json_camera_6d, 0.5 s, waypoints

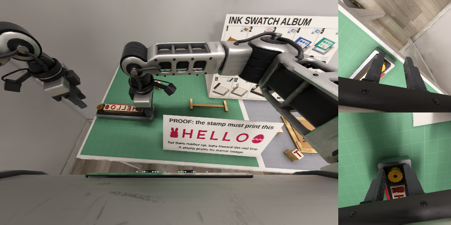R -77 -14 441, 0 51 86, 1 86 -51, 34. L -327 -44 422, 0 52 86, -44 -77 47, 36. Base. Head 0 59. Camera 419, 0 -52 -86
{"right": {"position": [-0.077, -0.014, 0.441], "rotation": [1.000, -0.004, 0.004, 0.005, 0.858, -0.514], "gripper": 0.034}, "left": {"position": [-0.327, -0.044, 0.422], "rotation": [-0.897, 0.381, -0.225, -0.442, -0.766, 0.466], "gripper": 0.036}, "base": [0.000, 0.000, 0.000], "head": [0.001, 1.029]}

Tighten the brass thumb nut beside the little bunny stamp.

{"right": {"position": [-0.078, -0.016, 0.441], "rotation": [0.840, -0.465, 0.280, 0.543, 0.720, -0.432], "gripper": 0.034}, "left": {"position": [-0.327, -0.044, 0.422], "rotation": [-0.897, 0.381, -0.225, -0.442, -0.766, 0.466], "gripper": 0.036}, "base": [0.000, 0.000, 0.000], "head": [0.001, 1.029]}
